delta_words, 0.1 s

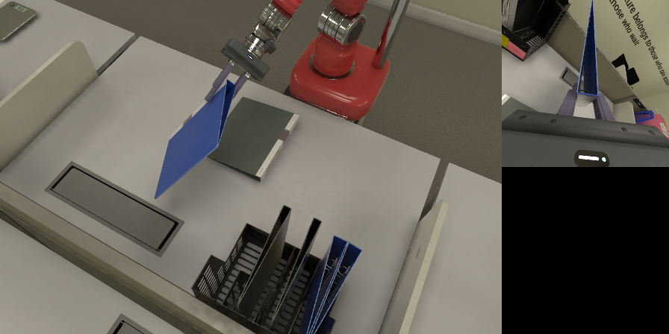R -97 834 713, -59 49 -64, -76 -60 24, 33. Camera 1171, 0 86 52, 100 0 0

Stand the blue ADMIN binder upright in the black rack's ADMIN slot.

R right 45 up 30 near 54 tipnear 4 cw 3 tipright 9 close 33
